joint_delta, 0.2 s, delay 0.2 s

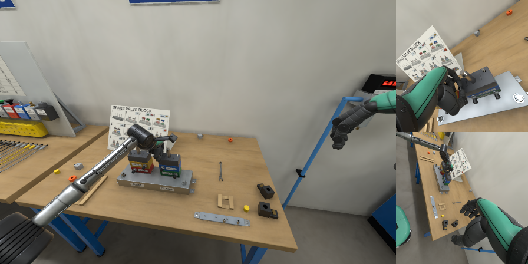R joints 96 113 -50 132 123 -85 -2, 269 -331 445, -1 0 -100, 87 50 -1, 62, tips 15 8 124, 21 85 125, 4 85 125, -13 85 122, -28 88 109. L joints 55 24 -48 82 31 -74 35, 618 104 158, 0 -1 -100, -100 9 0, 0, tips 18 -39 105, 19 -60 108, 7 -43 67, -9 -41 59, -21 -40 54. Torso joints 320. Base. Camera 116 -10 599, 85 -10 -52, -11 -99 1

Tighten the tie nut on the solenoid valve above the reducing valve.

R501501500500501500499501t500500500i500500500m500500500r500500500 L508512505485572535380500t502483489i503519487m500499497r499498497l500499498 B500500500
